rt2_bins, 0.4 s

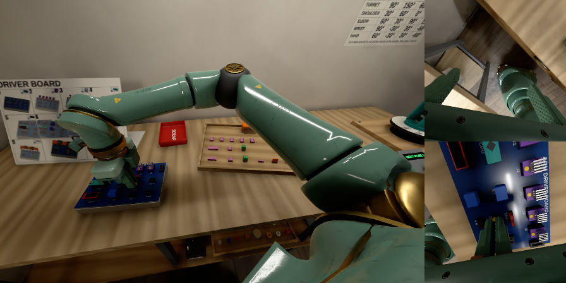R 508 -14 65, 0 0 -100, 85 -53 0, 4. L 451 359 237, 0 0 -100, 0 -100 0, 110. Base. Head -38 40. Camera 181 -52 413, 61 -47 -64, -61 -79 0

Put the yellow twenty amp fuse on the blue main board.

0 128 128 125 128 128 128 255 128 128 128 128 128 128 0 128 128 128 128 128
